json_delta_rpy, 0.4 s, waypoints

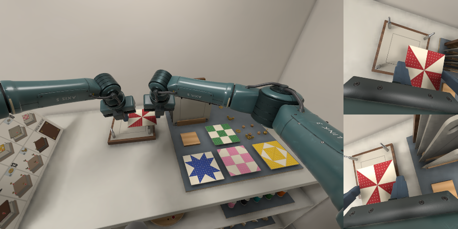R 619 -61 102, 43 4 -90, -6 -100 -7, 0. L 624 71 101, 42 -8 -90, -3 -100 7, 0. Base. Head -12 38. Camera 114 -17 494, 77 -16 -61, -20 -98 0

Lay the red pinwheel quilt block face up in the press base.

{"right": {"position": {"x": 14.0, "y": 22.0, "z": 1.6}, "rotation": {"roll": 0.9, "pitch": -0.2, "yaw": 1.4}}, "left": {"position": {"x": 13.8, "y": 5.6, "z": 0.4}, "rotation": {"roll": -1.0, "pitch": 0.0, "yaw": 0.0}}, "base": {"forward": 0.1, "left": 0.2, "turn_left": 0.0}, "head": {"pan": 0.1, "tilt": 0.0}}
